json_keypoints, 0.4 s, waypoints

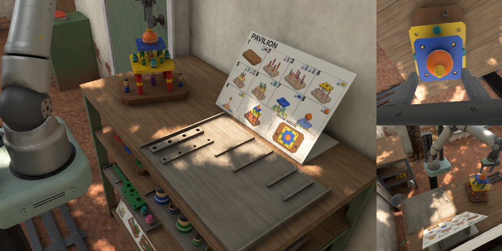R 532 300 1155, 0 0 -100, -36 -93 0, 69. Base. Camera -2 -743 1533, 46 67 -59, 83 -56 0
{"arm": {"points": [532.5, 299.4, 1274.6, 548.1, 341.3, 1154.6, 516.2, 257.9, 1154.6]}, "base": [0.0, 0.0, 0.000]}

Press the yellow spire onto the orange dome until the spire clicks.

{"arm": {"points": [498.6, 307.0, 1330.0, 519.1, 361.9, 1210.1, 477.4, 252.6, 1210.0]}, "base": [0.0, -0.2, 0.000]}
